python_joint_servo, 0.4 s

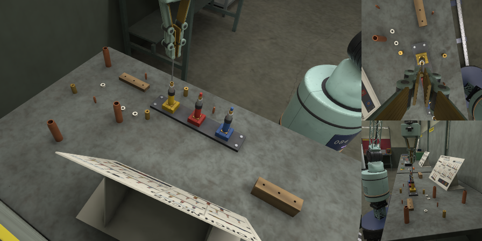R joints 99 20 107 0 53 56, -77 -662 265, 0 0 -100, -41 91 0, 8. Torso joints 50. Base. Camera 545 -819 699, -62 20 -76, 23 97 6
arm.servo_j([1.732, 0.356, 1.863, 0.001, 0.922, 0.983])
arm.gripper.move(0.008)
torso.move(0.050)
base.move(0.000, 0.000, 0.000)

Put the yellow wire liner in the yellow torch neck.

arm.servo_j([1.732, 0.379, 1.891, 0.002, 0.871, 0.982])
arm.gripper.move(0.000)
